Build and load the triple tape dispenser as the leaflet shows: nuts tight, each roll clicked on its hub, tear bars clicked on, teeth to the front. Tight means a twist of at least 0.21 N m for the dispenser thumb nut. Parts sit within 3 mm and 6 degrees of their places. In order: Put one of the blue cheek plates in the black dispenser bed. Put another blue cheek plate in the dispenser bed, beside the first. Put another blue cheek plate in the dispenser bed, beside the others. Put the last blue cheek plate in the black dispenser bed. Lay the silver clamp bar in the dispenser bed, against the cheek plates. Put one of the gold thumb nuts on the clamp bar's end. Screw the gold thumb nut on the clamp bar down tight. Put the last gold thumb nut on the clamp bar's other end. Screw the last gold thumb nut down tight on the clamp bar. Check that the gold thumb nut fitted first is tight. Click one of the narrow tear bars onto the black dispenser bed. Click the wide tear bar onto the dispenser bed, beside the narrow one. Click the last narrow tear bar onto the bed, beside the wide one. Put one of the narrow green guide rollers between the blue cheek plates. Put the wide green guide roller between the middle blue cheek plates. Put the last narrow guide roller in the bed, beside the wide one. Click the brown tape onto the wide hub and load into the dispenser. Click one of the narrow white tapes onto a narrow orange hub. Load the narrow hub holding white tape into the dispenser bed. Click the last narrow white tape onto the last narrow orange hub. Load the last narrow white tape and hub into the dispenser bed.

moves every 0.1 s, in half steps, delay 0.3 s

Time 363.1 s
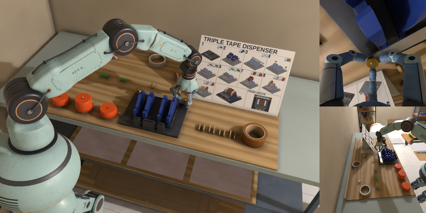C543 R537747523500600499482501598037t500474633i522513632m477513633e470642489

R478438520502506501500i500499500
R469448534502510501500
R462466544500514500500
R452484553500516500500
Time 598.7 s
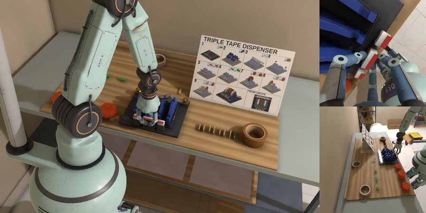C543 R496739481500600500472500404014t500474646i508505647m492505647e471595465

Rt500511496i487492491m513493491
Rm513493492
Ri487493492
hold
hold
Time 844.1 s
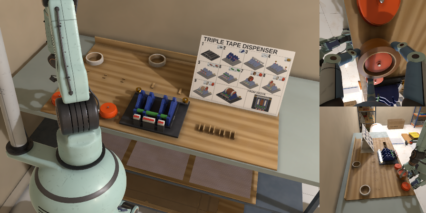C543 R418738511512599512571483568091t500460646i554522647m444524647e429595476

R500502500
R500502500
R500502500
R500504500
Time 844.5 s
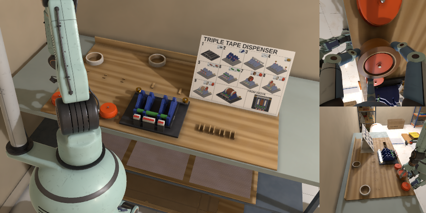C543 R418739511512599512571483568091t500460647i554522647m444524647e428596477

hold
R500502500
R500504500
R501504498
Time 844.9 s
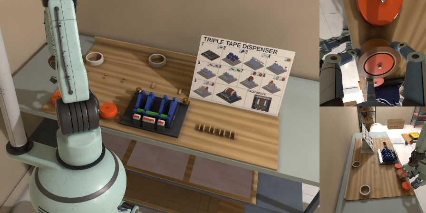C543 R418740511512599512571483568091t500460646i554522647m444524647e428597477

R501504498
Ri460494494
hold
hold
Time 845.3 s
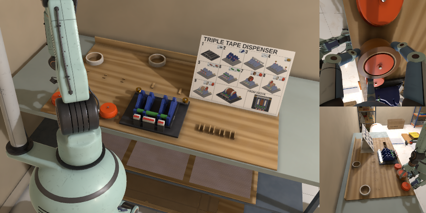C543 R418740511512599512571483568091t500460646i554522647m444524647e428597478

hold
R502500501
hold
R501498498i459494494
hold
R500496500
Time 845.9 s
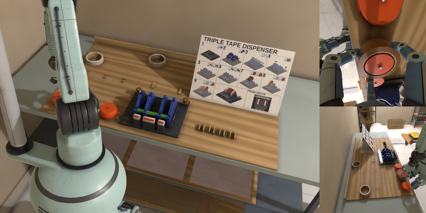C543 R418740511512599512571483568091t500460647i554522647m444524647e428597478

hold
R500494500
R498490499
R498484499
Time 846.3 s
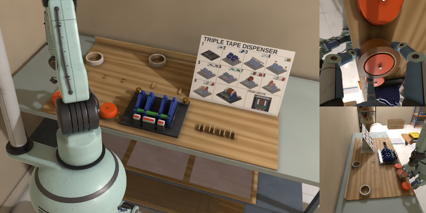C543 R418739511512599512571483568091t500460647i554522647m444524647e428596477

R498482499
R500482500
R500482500
R500482500
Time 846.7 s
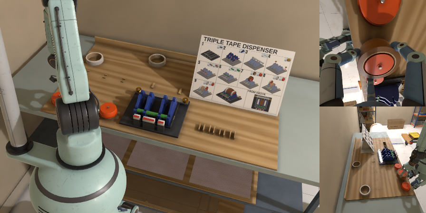C543 R418737511512599512571483568091t500460647i554522647m444524647e429595475

R500488500
hold
hold
hold
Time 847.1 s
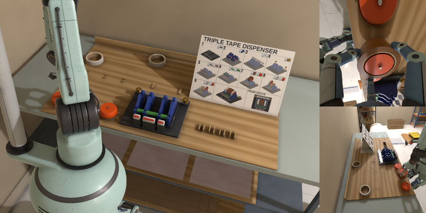C543 R418734511512599512571483568091t500460647i554522647m444524647e430593472

hold
R504480501499502504500
R508460503498504506500
R514452503497506508500
R520452503496508511500t500502500
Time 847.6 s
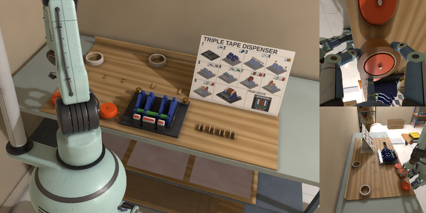C543 R418733511512599511571484568091t500460647i554522647m444524647e430593472

R532458507494510517500
R542464506491512520500i459494493
R549470506492514523500
R552474508492514525500
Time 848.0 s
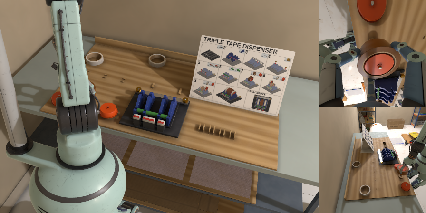C543 R421723512504600508576491565091t500460647i554522647m444524647e436588463

R552478508492514525500
R548482508492514523500
R549484506492514523500
R549484504492514523500
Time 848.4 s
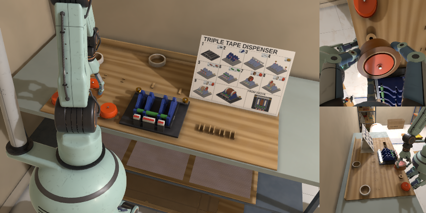C543 R432717513486599502582510556091t500460647i554522647m444524647e443586457

R549484506492514523500t500502499
R551484507492514523500
R551484507492514523500
R551484507492514523500i458495493
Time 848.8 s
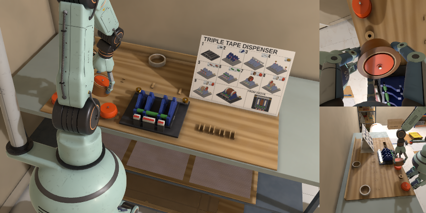C543 R442713514469595499584528546091t500460647i554522647m444524647e448587458

R549486504492514523500
R548488502492514523500m542492495
R548490502492514523500i460495494m541492496
R549490500492514523500
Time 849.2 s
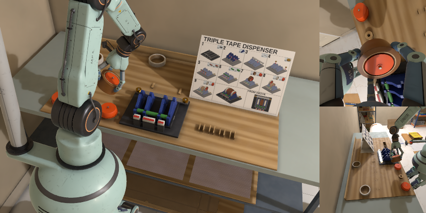C543 R452709515452588498582545535091t500460646i554522647m444524647e455589463

R551492499492514523500i459494493m542492495
R551492501492514525500i458493492m543491494
R549494500492514525500i458493493
R552496497492514523500i459494493m543492495
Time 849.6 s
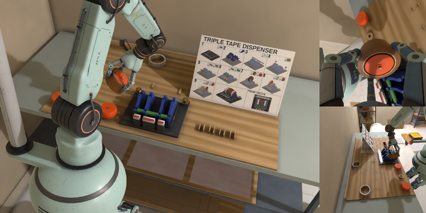C543 R463707516437578500576561523091t500460646i553523647m443525647e464594468

R553498495492514523500m542492495
R550498496492514525500t500501500
R548500495492514525500
R548500495492514525500m543492495
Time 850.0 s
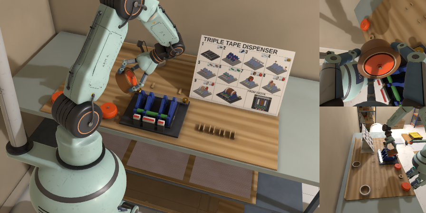C543 R474705515424565503565575511091t500460646i553523647m443525647e476600472

R548500495492514523500
R548500495492514523500
R548498495492514525500i460494494
R548496495492514525500
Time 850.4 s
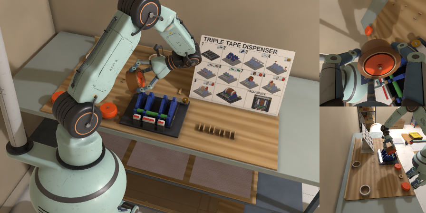C543 R484705514414550508551586500091t500460646i553523647m443525647e488609474

R553496495492514523500m542492495
R556498492492514523500
R555504494493516525500
R548510495494514523500m543492495
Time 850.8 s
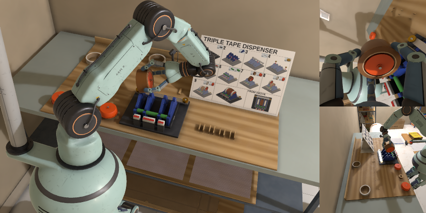C543 R495704514408535515534593490091t500460646i553523647m443525647e499618474

R535520497493512519500
R522528497495508513500
R511530498497504508500m542492495
R506528496t500505499i463487495m538486496
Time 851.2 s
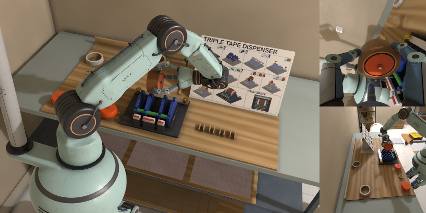C543 R506705512405520523516597482091t500460646i554523647m443525647e509629472

R503518499
hold
R500500500t500505499i463490495
hold
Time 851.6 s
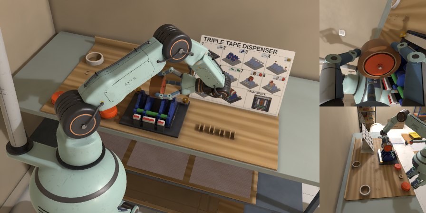C543 R509711512405516525511597480090t500461646i554522647m443525647e514637472

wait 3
R498502499501500503500
R499504502501500504500i462491495
R499506502501500504500
R497504501501500504500
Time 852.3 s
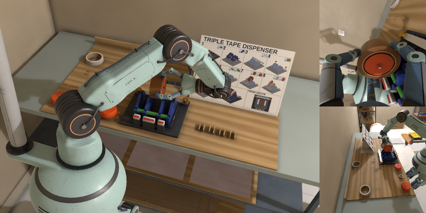C543 R509712512405516525511597480090t500461646i554521647m443524647e514637472

R497504501
R500508500501500503500
R500510500
R500510500i462492495
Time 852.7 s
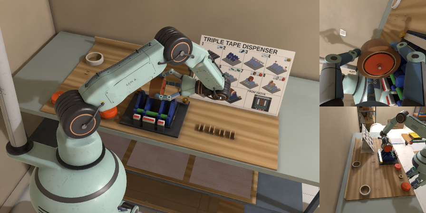C543 R508713512404513526508598480090t500461646i554521647m443524647e515639473

R500508500
R500508500m538488496
R502508501
R500510500
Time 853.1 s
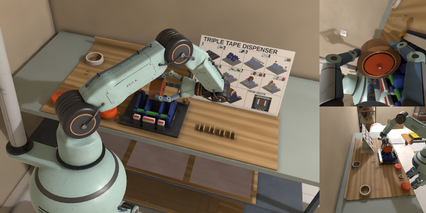C543 R508715512404512526507598481090t500461646i554521647m443524647e515642473

R498510499
R498508499
R500508500
R500510500m539489496
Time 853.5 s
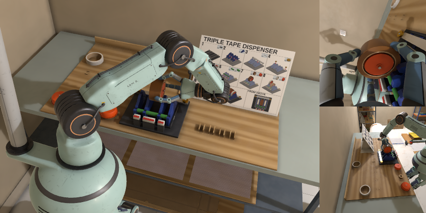C543 R508717512404512526507598481090t500461646i554521647m443524647e516643473

R500510500
R500510500i461492495
R500510500i461493494
R497510501
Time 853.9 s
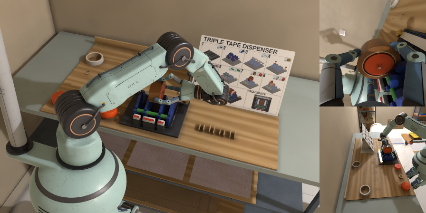C543 R508719512404512526507598481090t500461646i554521647m443524647e516645473

R497506501
R500502500
hold
hold
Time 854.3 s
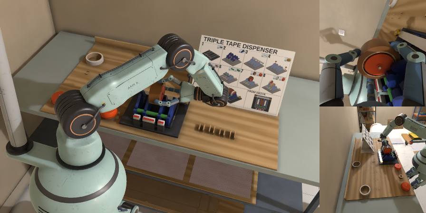C543 R508721512404512526507598481090t500461646i553522647m443524647e517647474

Rm540490495
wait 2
R500502500
R500506500
R501508498501500503500
R501508498
R501508498501502503500
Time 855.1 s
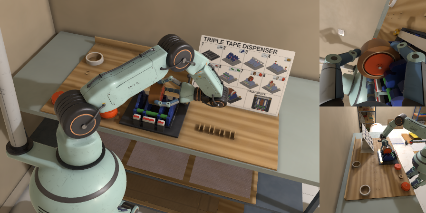C543 R508722512404512526507598481090t500461646i554522647m443524647e517647474

R500508500
R500506500
R500504500
R500504500
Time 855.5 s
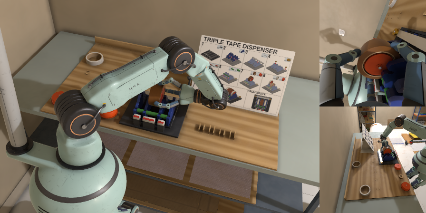C543 R508724512404510526505598482090t500461646i554522647m443524647e518649474

R500504500t500504499
R500504500
R500504500
R500504500m541491495
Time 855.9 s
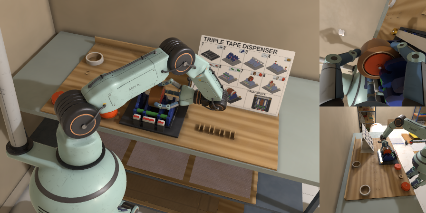C543 R508725512404510526505598482090t500461646i554522647m443524647e518650474

R500506500
R500506500i460492494
R500506500
R500498500
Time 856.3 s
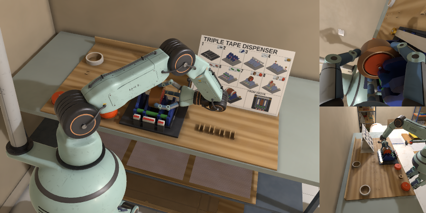C543 R508726512404510526505598482090t500461646i554522647m443524647e518651474

hold
hold
Ri460493494
hold
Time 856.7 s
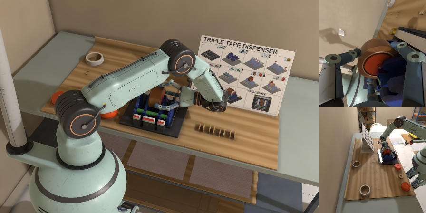C543 R508727512404510527505598482090t500461646i554522647m443524647e519652474

hold
Rm541490495
hold
R501498498
hold
Rt500503500
R501502498
hold
R500502500
hold
R500502500i459493494
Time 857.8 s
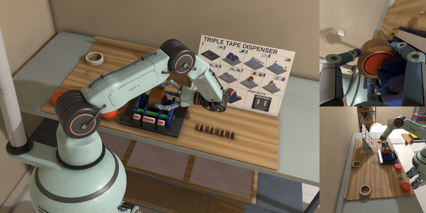C543 R509727512404510527505598482090t500461646i554522647m443524647e519652474

hold
R500504500
R500504500
R500504500
R500504500
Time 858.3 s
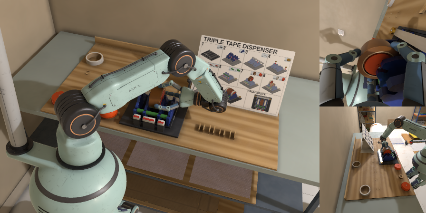C543 R509727512404510526505598482090t500461646i554522647m443524647e519652474

R501504498t500503499i460494494
R501504498i459493494
R500504500i460494494
R498504499
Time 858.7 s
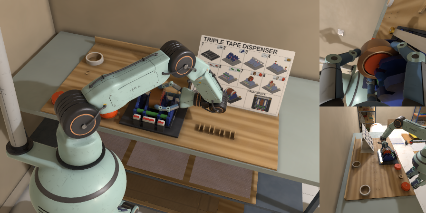C543 R509728512404510527505598482090t500461646i554522647m443524647e519653474

Ri459493494
Ri460494494
hold
hold
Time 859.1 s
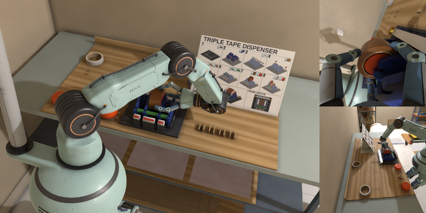C543 R509729512404510527505598482090t500461646i554522647m444524647e519654474

hold
Rt500502500i471495498m530491498
R501498498t500501500i492499501m509498501
R500496500t500499500i501501500m499501500
R500496500t500496500i502502500m497502500
Rt500493500i503502500m495503500
Rt500472501i513512500m486512500
Rt500474500i516515498m489512499
Rt500479500i509513499m496508499
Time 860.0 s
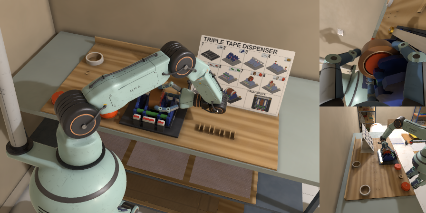C543 R509729512404510527505598482095t500460646i557524647m442526647e519654474

Rt500492499i498504499m505501499
Ri491498501m507498500
Ri491497500m506498499
Ri495498500
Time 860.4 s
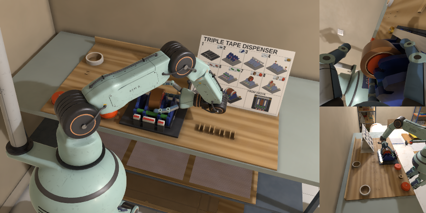C543 R509729512404510526505598482135t500433647i571537646m431537647e519654474

hold
R502498501t500493500i506503500m495504500
R504494499
R507488498
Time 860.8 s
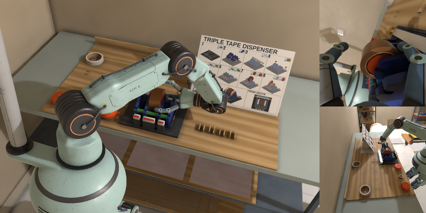C543 R509729512404510526505598482124t500430647i561535647m439535646e519654474

R509484499499500497500
R510482501498500495500
R511482499498500495500
R510484497499500496500
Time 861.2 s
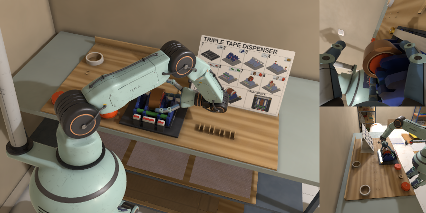C543 R510727512404510526505598481138t500423647i567538647m434539646e519653474

R509484499499500496500
R509484499
R509484499499498496500
R506486500
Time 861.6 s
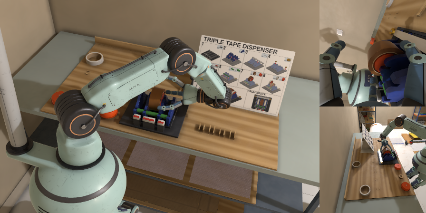C543 R512724512405514527509598480138t500423647i567538647m434539646e519649473

R504492501499500497500
hold
hold
R500496500
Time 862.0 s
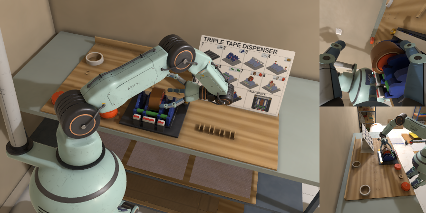C543 R514720512405517526512597480138t500423647i567538647m434539646e518646472

R499478502499498496500
R498458506498494489500
R496442511496490482500
R493434514495488477500t500506500i496498500m504497500
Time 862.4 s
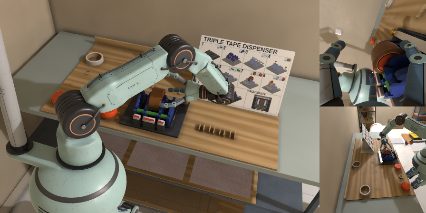C543 R514720512405518526513597479138t500423647i567538647m434539646e518646472

R487440519500486477500
R479454524505482480500i496498500m504497500
R470470532510478482500i499500500m501500500
R466482537514476484500t500505502i491495502m509495502
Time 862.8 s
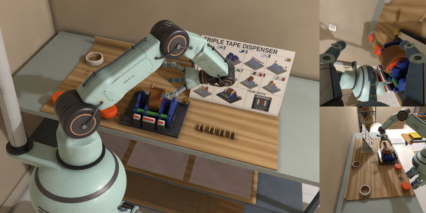C543 R513707514407532518528593478133t500426647i565537647m436537647e511633473

R461492539515476486500t500501500i498499500m501499500
R456500542515476486500t500506502i490494502m511494502
R456502542516476484500t500498499i502501499m498501499
R457502540518476485500t500498499m497502499
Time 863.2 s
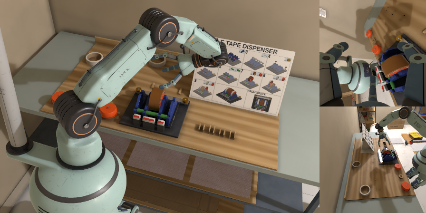C543 R506702521410544506543590492122t500431647i560534648m441534647e503625477

R458504541517476487500
R458502543517476487500
R457502544518476485500
R455504544516476484500
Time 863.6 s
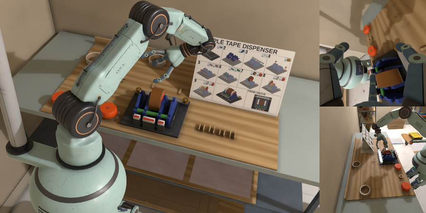C543 R496702530415553496552584512121t500430647i559534647m441534647e495622483

R456504542516476484500
R457502538517476487500
R457504538517476487500
R457504540518476485500
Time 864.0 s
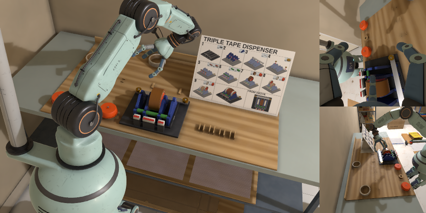C543 R487703539424563487557575533124t500430647i560535647m440535647e487621488

R457504540516476484500
R455502539516476484500
R452504541518476485500
R449506544518476485500
